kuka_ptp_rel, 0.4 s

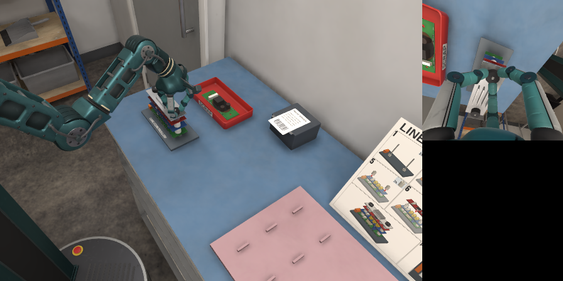R joints -46 24 96 -14 -82 -161, 431 331 127, 0 0 -100, -91 -42 0, 21, tips 0 -18 151, 17 10 151, -17 10 151. Torso joints 782. Base. Camera 544 -406 790, 0 67 -74, 100 -1 -1

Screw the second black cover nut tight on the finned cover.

PTP_REL {A1 -1.93, A2 1.34, A3 -2.45, A4 -9.41, A5 -3.78, A6 14.00}
GRIP(5.5)
SET_thumb({thumb_x 0.0, thumb_y 6.9, thumb_z -5.1})
SET_index({index_x -6.6, index_y -3.7, index_z -7.2})
SET_middle({middle_x 7.3, middle_y -4.3, middle_z -7.5})
